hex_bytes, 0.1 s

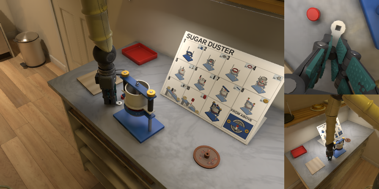R -138 653 728, 0 100 0, -8 0 -100, 11. Base. Camera 680, 0 65 76, 100 0 0

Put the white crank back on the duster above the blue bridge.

7FE7FF7A4800800800F00800800800
